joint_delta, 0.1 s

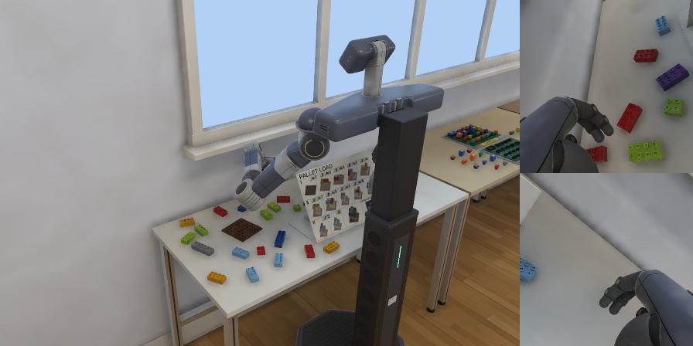R joints 29 7 40 112 30 -101 -59, 302 -440 944, 0 0 -100, 100 0 0, 52, tips 14 14 124, 24 81 125, 6 80 125, -10 40 66, -21 39 59. L joints 51 48 -82 90 68 -65 -35, 476 107 931, 0 0 -100, -41 91 0, 47, tips 15 -16 124, 23 -79 125, 7 -79 125, -10 -40 66, -21 -39 59. Torso joints 676. Base. Camera -989 1196 1917, 73 -51 -46, -58 -81 -1

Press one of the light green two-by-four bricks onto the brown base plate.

R501502500501499498500501t500500500i500500500m500500500r500500500l500500500 L417494496356587529302505t500503500i500498500m500499500r500500500l500500500 T499 B500500500
